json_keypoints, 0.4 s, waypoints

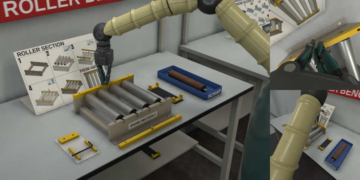R 902 -14 115, 0 0 -100, -84 -54 0, 9. Camera -59 959 783, 55 -69 -47, -78 -62 -1
{"arm": {"points": [901.4, -14.9, 235.4, 913.7, -6.7, 115.5, 889.6, -22.1, 115.4]}}

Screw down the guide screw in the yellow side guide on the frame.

{"arm": {"points": [890.1, -15.2, 236.2, 899.7, -18.5, 116.2, 881.1, -11.1, 116.2]}}
